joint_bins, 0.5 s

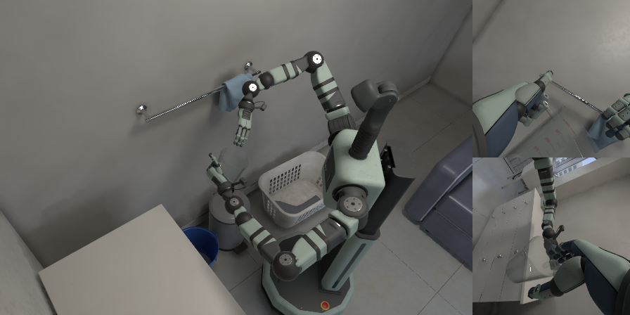R joints 143 40 40 101 0 -44 -98, 494 -84 1150, 29 30 -91, -21 95 25, 70, tips 12 -2 104, 18 80 105, 3 80 105, -10 80 102. L joints 76 48 90 103 -18 -4 -22, 561 16 1128, -4 -100 2, -97 3 -25, 0, tips 55 -80 67, 19 -34 51, 4 -38 48, -10 -36 43. Torso joints 738. Camera 472 939 2191, 2 -66 -75, -99 -11 8

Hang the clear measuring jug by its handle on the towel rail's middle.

124 108 126 123 130 133 120 187 128 132 128 127 124 128 128 124 128 128 123 128 128 128 128 128 128 128 128 0 128 128 128 128 128 128 128 128 128 128 128 128 128
